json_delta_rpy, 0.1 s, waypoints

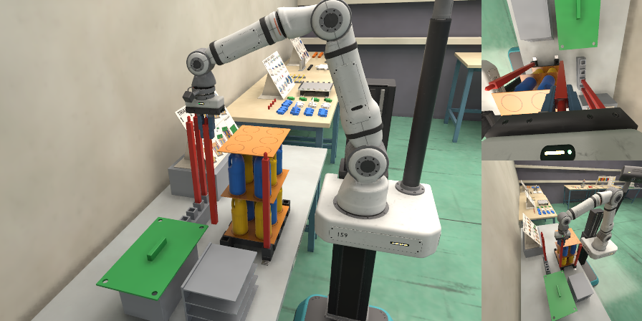R 112 -478 456, 0 0 -100, 0 -100 0, 19. Base. Camera 1071 -20 868, -85 -31 -43, -32 95 -5

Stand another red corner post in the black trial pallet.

{"arm": {"position": {"x": -1.2, "y": 25.0, "z": -16.1}, "rotation": {"roll": 0.2, "pitch": 0.4, "yaw": 0.0}, "grip": 0.13}, "base": {"forward": 0.1, "left": 0.0, "turn_left": 0.1}}
